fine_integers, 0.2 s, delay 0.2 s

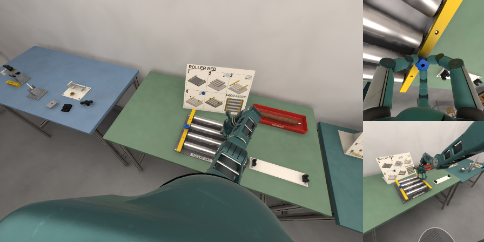R 578 -90 83, -1 -20 -98, -2 -98 20, 24, tips 0 -21 151, 16 9 150, -20 11 152. Base. Camera 98 25 861, 52 21 -83, 37 -93 0
57768,-9013,8306,29402,-308,-82,2450,0,-2100,15097,1553,897,15024,-1967,1136,15231,0,0,0

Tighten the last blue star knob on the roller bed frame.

57550,-8957,8386,29311,-798,-118,969,0,465,13665,-1204,-779,12932,1413,-953,12633,0,-1,0
